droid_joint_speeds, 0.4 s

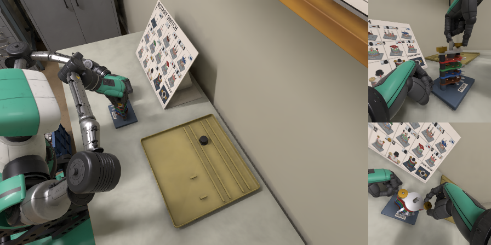R joints 154 20 -88 108 93 -96 93, 480 35 132, 0 0 -100, 99 -12 0, 4, tips 4 33 125, 26 59 125, 6 45 69, -10 42 61, -21 41 56. L joints 107 88 -84 129 141 -21 -21, 517 127 24, 6 -74 -67, -78 39 -49, 0, tips 21 -44 80, 18 -45 124, 6 -43 74, -10 -40 67, -22 -39 60. Torso joints 50. Base. Camera 432 -577 806, 27 51 -82, 89 -45 2

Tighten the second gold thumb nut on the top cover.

[0.00, 0.00, 0.00, 0.00, 0.00, 0.00, 0.00, 1.00, 0.010, -0.001, -0.003, -0.010, 0.004, 0.000, 0.000, 0.000, 0.000, 0.000, 0.000, 0.000, 0.000, 0.000, 0.000, 0.00, 0.00, 0.00, 0.00, 0.00, 0.00, 0.00, 1.00, 0.000, 0.000, 0.000, 0.000, 0.000, 0.000, 0.000, 0.000, 0.000, 0.000, 0.000, 0.000, 0.000, 0.000, 0.000, 0.000, 0.000, 0.000, 0.000]
